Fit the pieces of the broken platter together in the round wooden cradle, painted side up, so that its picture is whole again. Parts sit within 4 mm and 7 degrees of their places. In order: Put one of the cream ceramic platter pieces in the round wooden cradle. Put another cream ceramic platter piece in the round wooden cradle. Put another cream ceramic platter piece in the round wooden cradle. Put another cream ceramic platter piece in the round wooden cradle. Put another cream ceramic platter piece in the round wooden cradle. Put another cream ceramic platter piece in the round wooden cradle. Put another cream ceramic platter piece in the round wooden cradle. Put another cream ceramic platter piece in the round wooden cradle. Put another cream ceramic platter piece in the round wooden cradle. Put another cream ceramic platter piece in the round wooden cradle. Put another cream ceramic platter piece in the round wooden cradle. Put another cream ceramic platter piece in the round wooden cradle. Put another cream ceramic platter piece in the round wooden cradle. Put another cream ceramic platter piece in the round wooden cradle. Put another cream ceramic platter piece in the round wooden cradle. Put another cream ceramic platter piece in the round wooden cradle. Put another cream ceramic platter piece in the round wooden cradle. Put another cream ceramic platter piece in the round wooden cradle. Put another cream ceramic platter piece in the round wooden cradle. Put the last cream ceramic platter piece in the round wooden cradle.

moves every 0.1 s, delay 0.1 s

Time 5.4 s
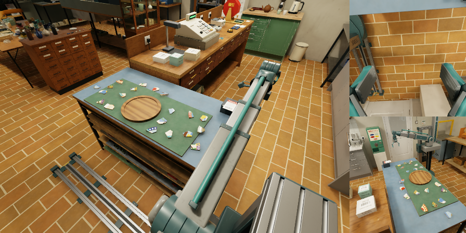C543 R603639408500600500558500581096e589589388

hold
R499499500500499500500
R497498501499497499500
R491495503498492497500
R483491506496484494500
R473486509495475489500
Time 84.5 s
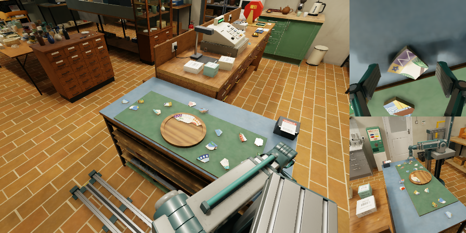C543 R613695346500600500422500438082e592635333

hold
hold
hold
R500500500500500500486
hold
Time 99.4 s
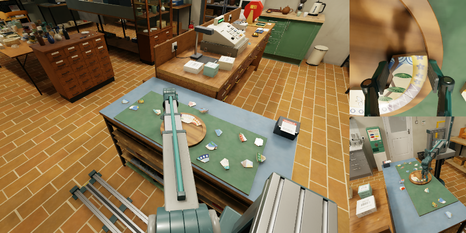C543 R495689442500600500407500538060e497631417

R500500500500500500507
R500500500
hold
hold
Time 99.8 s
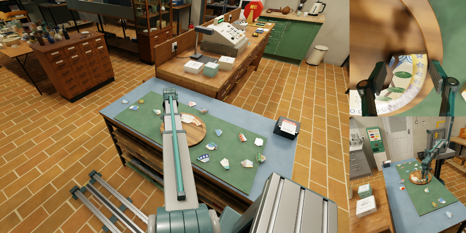C543 R495689442500600500407500538067e497631417

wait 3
R500496500
R500491500
R499484501
R497480503500499500500
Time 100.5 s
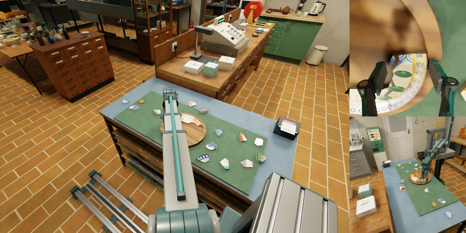C543 R495688442500600500407500538067e497630417

R490482512500497500500
R481489522500495500500
R468495536500493500500
R458498547500491500500
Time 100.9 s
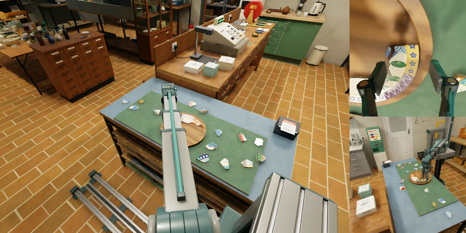C543 R492682446500600500406500535067e495625421

R451499554500490500500
R447500558500489500500
R447500559500488500500
R446500559500488500500
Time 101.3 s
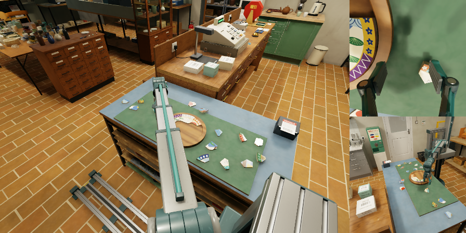C543 R477681462500600500403500525067e481625438

R447500559500488500500
R447500559500488500500
R446500559501488500500
R447501558501488501500
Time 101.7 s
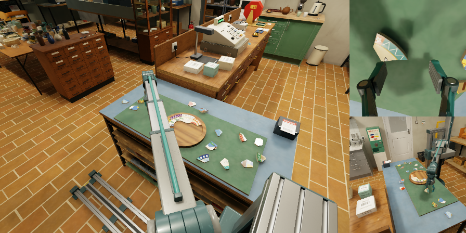C543 R459681483501600500401501511067e465625459

R449502555501489501500
R454504551500490501500
R463509540500492500500
R474513529500495500500
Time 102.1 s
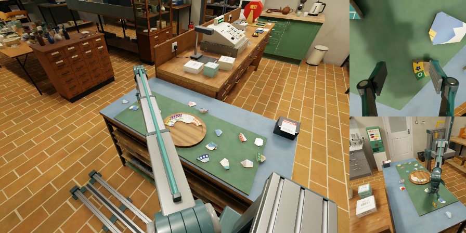C543 R442682502500600500400500497067e449625478

R486514516
R494511507
hold
hold
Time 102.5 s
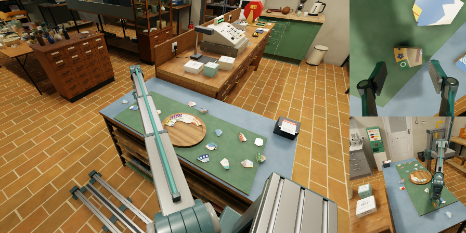C543 R435686509500600500400500493067e442629485

hold
R500504500500499500500
R500509500
R500513500
R500515500500500500490
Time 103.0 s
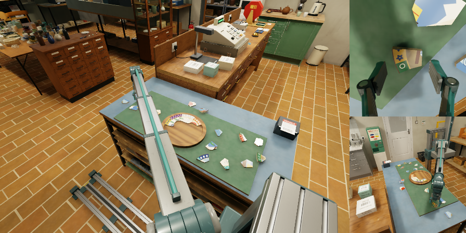C543 R435688509500600500400500492067e442631485

R500513500
R500510500
hold
hold
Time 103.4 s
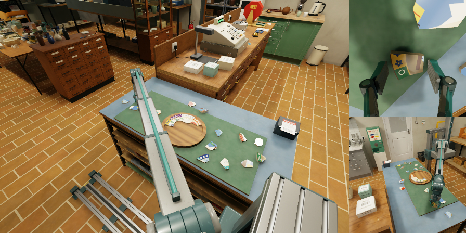C543 R435692509500600500400500492058e442635485

hold
R500500500500500500486
hold
hold
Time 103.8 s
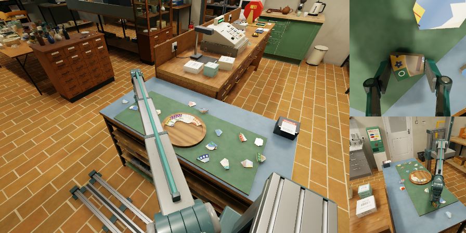C543 R435693509500600500400500492052e442635485

hold
hold
R499500500500500500493
R499500500500500500504
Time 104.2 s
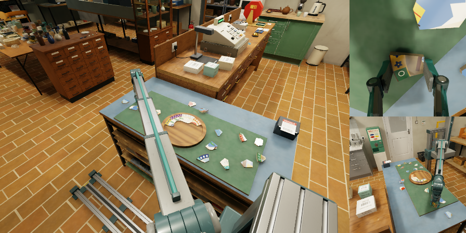C543 R435693509500600500400500492049e442635485

hold
R500500500
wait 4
R500497500
R500492500
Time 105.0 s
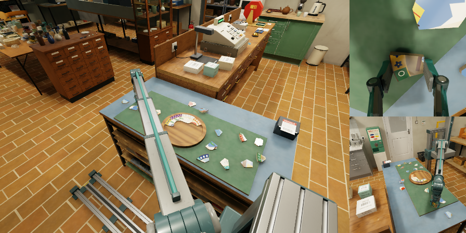C543 R434693509500600500400500492049e442635485

R501482499500501500500
R502474497500503500500
R506474492500510500500
R511480485500519500500
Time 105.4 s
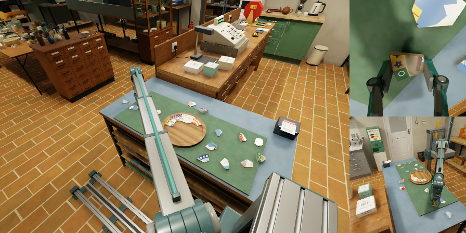C543 R435687509500600500400500494049e442631485

R518488476500530500500
R524495468500539500500
R528498463500546500500
R529500461500549500500
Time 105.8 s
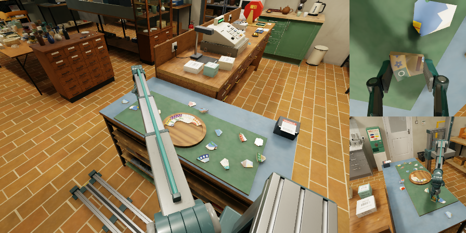C543 R441683500500600500405500530049e447626478

R530500460500550500500
R529500460500551500500
R530500459500551500500
R530500459499551500500
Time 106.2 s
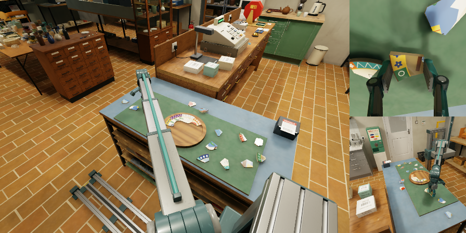C543 R450683489500600500431500573049e457626464

R530500459499551500500
R530500460499551500500
R530500460500551499500
R530499460500551499500
